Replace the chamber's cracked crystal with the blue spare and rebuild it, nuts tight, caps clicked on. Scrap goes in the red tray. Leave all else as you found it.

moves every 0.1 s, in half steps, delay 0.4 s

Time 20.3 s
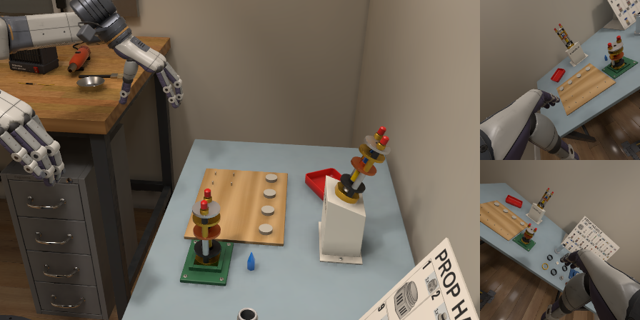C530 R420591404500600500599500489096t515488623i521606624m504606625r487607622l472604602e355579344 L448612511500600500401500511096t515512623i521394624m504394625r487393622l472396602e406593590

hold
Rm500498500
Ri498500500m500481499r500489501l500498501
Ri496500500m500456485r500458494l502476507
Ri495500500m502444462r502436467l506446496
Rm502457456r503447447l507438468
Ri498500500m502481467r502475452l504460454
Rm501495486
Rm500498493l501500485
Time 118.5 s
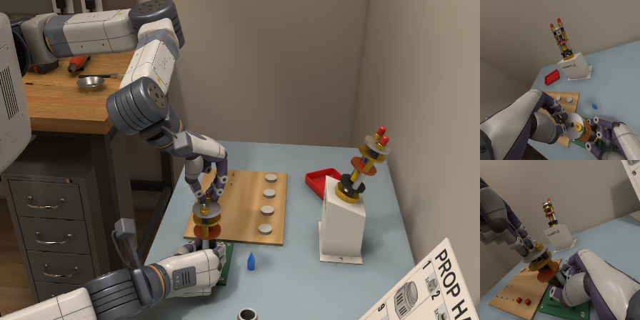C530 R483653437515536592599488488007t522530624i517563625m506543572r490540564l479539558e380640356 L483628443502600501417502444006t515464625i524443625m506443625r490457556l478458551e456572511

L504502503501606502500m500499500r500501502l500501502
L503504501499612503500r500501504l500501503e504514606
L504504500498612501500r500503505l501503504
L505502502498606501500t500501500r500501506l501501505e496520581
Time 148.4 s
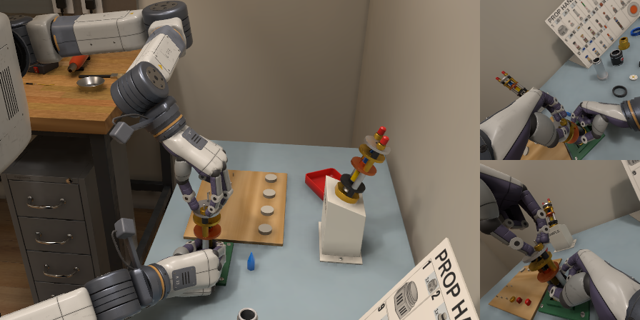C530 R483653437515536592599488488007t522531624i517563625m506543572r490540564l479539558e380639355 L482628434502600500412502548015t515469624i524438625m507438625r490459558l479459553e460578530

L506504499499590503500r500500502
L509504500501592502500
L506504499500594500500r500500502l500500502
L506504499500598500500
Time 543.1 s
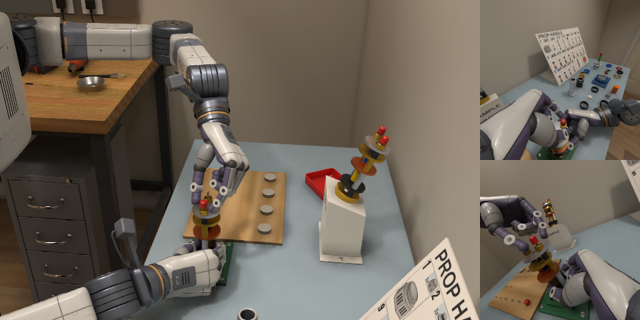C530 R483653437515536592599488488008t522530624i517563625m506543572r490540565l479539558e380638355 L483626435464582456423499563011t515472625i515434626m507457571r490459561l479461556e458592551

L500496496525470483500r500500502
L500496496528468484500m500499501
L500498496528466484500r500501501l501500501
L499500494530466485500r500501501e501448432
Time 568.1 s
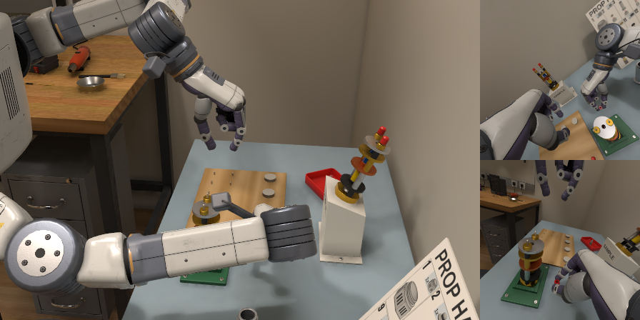C530 R500648430466591525522482596000t515536625i516558627m507544568r490541560l478540555e435615385 L490608453502600500401502511012t515473624i515434625m506456574r490459566l478461559e456562539

R506502504501476470500e500496496
R505502504502476470500
R505502502502476470500
R506504504503476471500
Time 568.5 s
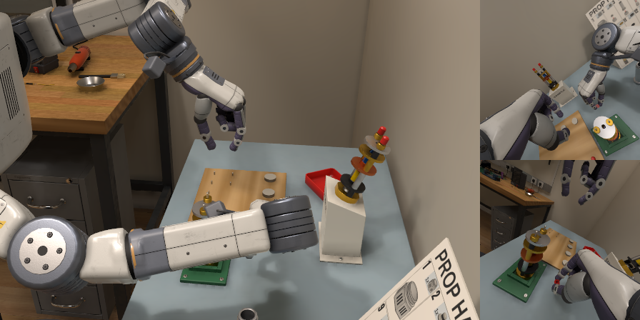C530 R503648431482596521502479598000t515536625i516558627m507544568r490541560l478540555e435615386 L490608453502600500401502511012t515473624i515434625m506456574r490459566l478461559e456562539

R506504504503476471500
R505506506502476470500
R505506504502478470500
R505508504501478470500
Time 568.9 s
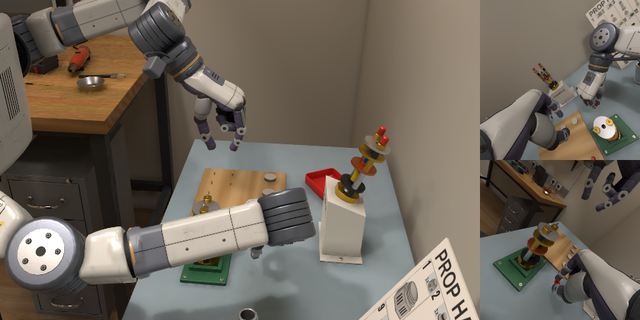C530 R505648431499598521481479596000t515536625i516558627m507544568r490541560l478540555e435616385 L490608453502600500401502511012t515473624i515434625m506456574r490459566l478461559e456562539

R505508504501476470500
R505510504501476470500
R505512504503478471500
R506514504502478472500t502507498
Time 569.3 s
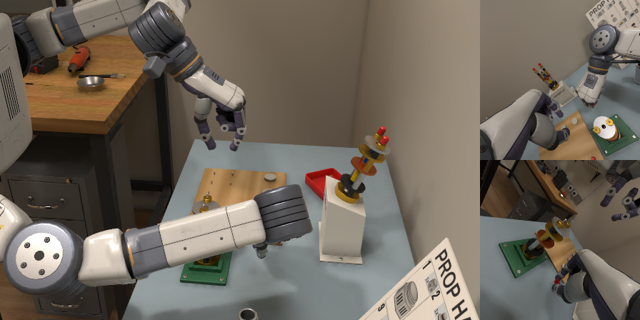C530 R506649432516596524462483591000t515536625i516558627m507544568r490541560l478540555e434617384 L490608453502600500401502511012t515473624i515434625m506456574r490459566l478461559e456562539

R507518505502480477500
R506522508502484481500
R505526509501492488500
R504524507
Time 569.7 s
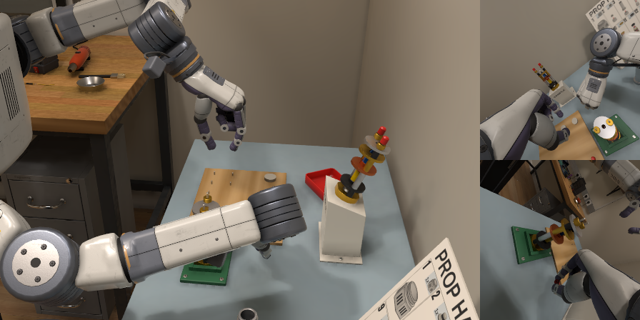C530 R508651434531591529445492583000t515536625i516558627m507544568r490541560l478540555e432620383 L490608453502600500401502511012t515473624i515434625m506456574r490459566l478461559e456562539

R502518504499498498500
R501512502
R501504502500500500500
R500502500
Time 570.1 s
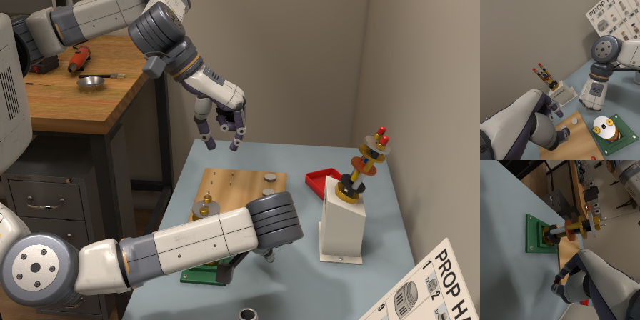C530 R509656435538586533437498578000t516536625i516557627m507544568r490541560l478540555e432622384 L490608453502600500401502511012t515473624i515434625m506456574r490459566l478461559e456562539

hold
hold
R500502500
R500506500
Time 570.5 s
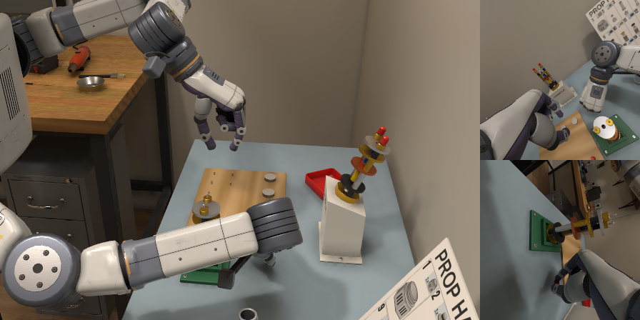C530 R510658436538586533437499578000t516536625i516557627m507544568r490541560l478540555e432622385 L490608453502600500401502511012t515473624i515434625m506456574r490459566l478461559e456562539

R500510500
R500510500
R500508500
R500506500
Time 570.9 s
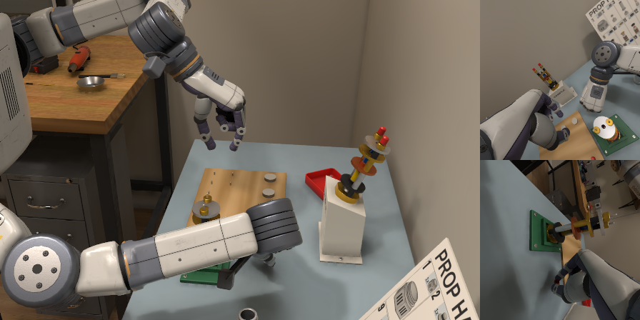C530 R510658435538586533437499578000t516536625i516557627m507544568r490541560l478540555e432622385 L490608453502600500401502511012t515473624i515434625m506456574r490459566l478461559e456562539

R500506500
hold
R500502500
R500500500
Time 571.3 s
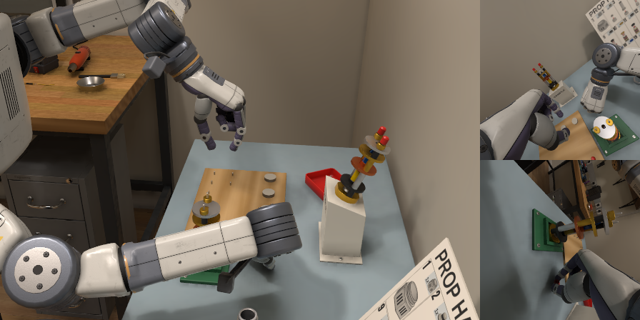C530 R510660435538586533437498578000t516536625i516557627m507544568r490541560l478540555e432623385 L490608453502600500401502511012t515473624i515434625m506456574r490459566l478461559e456562539

hold
hold
hold
hold
